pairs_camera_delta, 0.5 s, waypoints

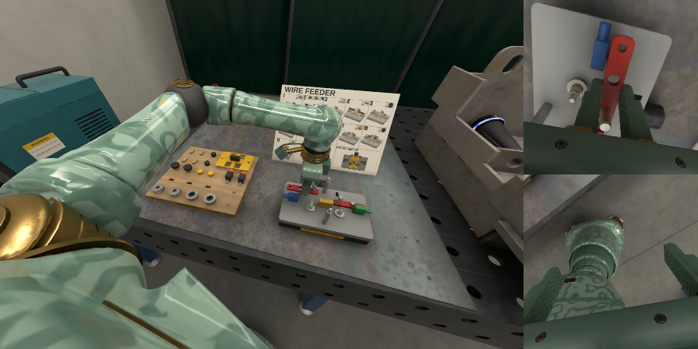R 306 105 123, 0 72 69, 82 40 -41, 110. L 132 40 528, 0 72 70, 24 -68 69, 19. Base. Head 35 44. Camera 493, 0 -72 -70

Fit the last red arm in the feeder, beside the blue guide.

R: position x=+0 y=+0 z=+0 | L: position x=+0 y=+14 z=+15 rotation rx=+0.0 ry=-0.1 rz=+0.0 grip=-9 | base forward=+0 left=+0 turn_left=+0.0
